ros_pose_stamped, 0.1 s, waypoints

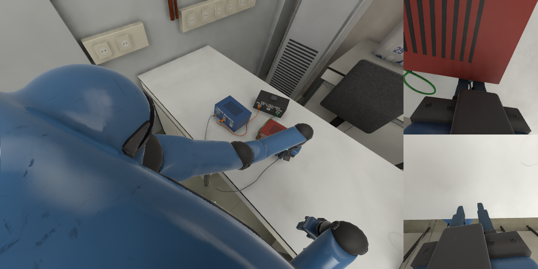R 359 -256 78, 11 -1 -99, 0 -100 1, 31. L 621 -33 38, 1 0 -100, 1 -100 0, 14. Base. Head 42 58. Camera 82 46 794, 40 36 -85, 67 -74 0
right_pose: {position: {x: 0.3589, y: -0.2564, z: 0.0779}, orientation: {x: 0.998, y: 0.001, z: 0.056, w: 0.006}}
right_gripper: {position: 0.0309}
left_pose: {position: {x: 0.6212, y: -0.0327, z: 0.0384}, orientation: {x: 1.000, y: 0.003, z: 0.004, w: 0.001}}
left_gripper: {position: 0.0139}
base: {forward: 0.0000, left: 0.0000, turn_left: 0.000}
head: {pan: 0.732, tilt: 1.007}

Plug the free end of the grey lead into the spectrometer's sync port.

right_pose: {position: {x: 0.3588, y: -0.2562, z: 0.0779}, orientation: {x: 0.998, y: 0.001, z: 0.056, w: 0.006}}
left_pose: {position: {x: 0.6256, y: -0.0316, z: 0.0366}, orientation: {x: 1.000, y: 0.004, z: 0.002, w: 0.003}}
left_gripper: {position: 0.0000}
base: {forward: 0.0001, left: 0.0001, turn_left: 0.000}
head: {pan: 0.719, tilt: 1.004}
